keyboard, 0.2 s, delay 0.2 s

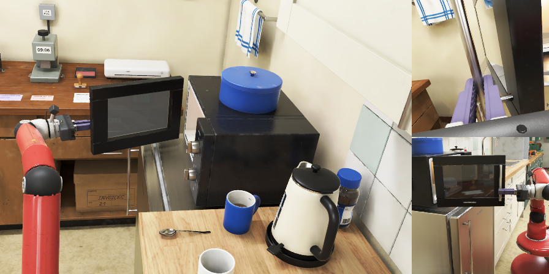R -326 745 1399, 90 -1 44, 44 0 -90, 11. Camera 1698, 5 47 88, 99 -10 0

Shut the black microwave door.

> d31 s38 x11
